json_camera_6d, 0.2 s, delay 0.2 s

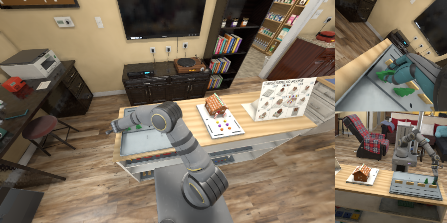R -280 108 775, -1 62 78, -18 -77 61, 5, tips 13 30 105, 20 48 105, 6 47 106. Base. Camera 1555, 0 -65 -76
{"arm": {"position": [-0.280, 0.108, 0.775], "rotation": [-0.984, 0.131, -0.120, -0.177, -0.774, 0.609], "gripper": 0.005, "thumb": [0.013, 0.030, 0.105], "index": [0.020, 0.048, 0.105], "middle": [0.006, 0.047, 0.106]}, "base": [0.000, 0.000, 0.000]}

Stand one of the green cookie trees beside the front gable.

{"arm": {"position": [-0.280, 0.091, 0.756], "rotation": [-0.984, 0.131, -0.120, -0.177, -0.774, 0.609], "gripper": 0.000, "thumb": [0.014, 0.042, 0.101], "index": [0.019, 0.043, 0.104], "middle": [0.005, 0.040, 0.103]}, "base": [0.000, 0.000, 0.000]}
